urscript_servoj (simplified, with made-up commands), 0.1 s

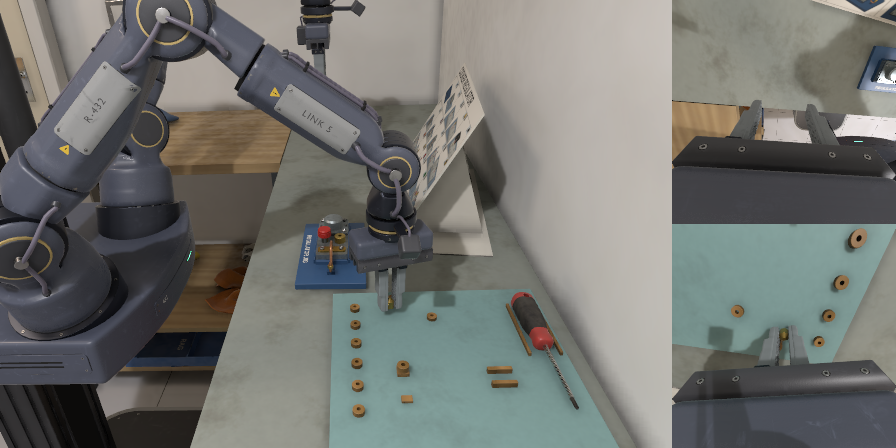R joints -30 53 -35 82 10 54 75, 547 -138 884, 0 0 -100, -96 -28 0, 11. L joints 49 14 47 82 -30 87 -2, 429 385 1102, 0 0 -100, 0 -100 0, 56. Torso joints 504. Base. Camera 498 -761 1350, -4 88 -47, 100 2 -4
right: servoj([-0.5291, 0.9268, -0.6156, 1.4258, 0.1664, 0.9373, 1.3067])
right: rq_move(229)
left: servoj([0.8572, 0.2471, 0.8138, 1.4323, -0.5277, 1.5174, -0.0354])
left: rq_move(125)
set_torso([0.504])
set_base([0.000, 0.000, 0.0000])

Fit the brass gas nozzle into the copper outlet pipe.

right: servoj([-0.5541, 0.8394, -0.5809, 1.4205, 0.0872, 1.0205, 1.1394])
right: rq_move(255)
